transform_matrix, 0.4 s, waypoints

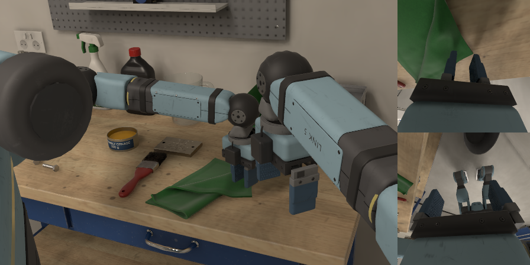R 509 52 1138, 0 0 -100, 0 -100 0, 94. L 595 400 945, 0 0 -100, 38 -92 0, 29. Camera 199 -507 1536, 28 86 -43, 94 -34 -7
right matrix: 1.000 0.000 0.000 0.509 0.000 -1.000 0.000 0.052 0.000 0.000 -1.000 1.138; gripper: 0.094
left matrix: 0.925 0.381 -0.002 0.595 0.381 -0.925 0.003 0.400 0.000 -0.004 -1.000 0.945; gripper: 0.029

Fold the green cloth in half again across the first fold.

left matrix: 0.925 0.380 0.001 0.593 0.380 -0.925 0.003 0.401 0.002 -0.003 -1.000 0.913; gripper: 0.019
